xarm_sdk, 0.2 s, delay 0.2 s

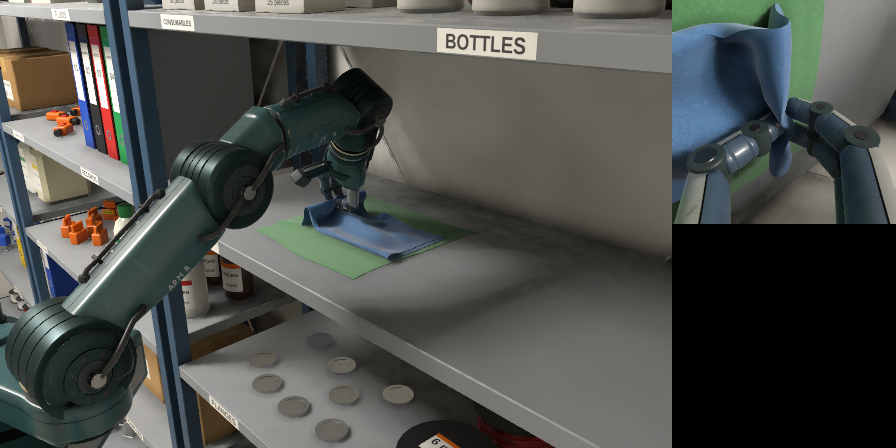R 416 392 1326, -21 57 -79, -57 59 57, 0, tips 0 -5 120, 10 7 122, -10 6 122. Camera 522 -591 1666, -10 93 -36, 99 10 -4
arm.set_servo_cartesian([415.7, 392.4, 1326.1, 144.2, 11.6, -144.0])
arm.set_gripper_position(0)
arm.move_thumb(0.0, -5.4, 119.5)
arm.move_index(9.7, 6.5, 121.7)
arm.move_middle(-9.7, 6.1, 121.9)

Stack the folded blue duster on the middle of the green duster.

arm.set_servo_cartesian([411.8, 395.3, 1316.4, 144.1, 11.7, -144.0])
arm.move_thumb(0.0, 4.4, 114.4)
arm.move_index(9.7, -1.7, 117.8)
arm.move_middle(-9.7, -2.3, 118.1)
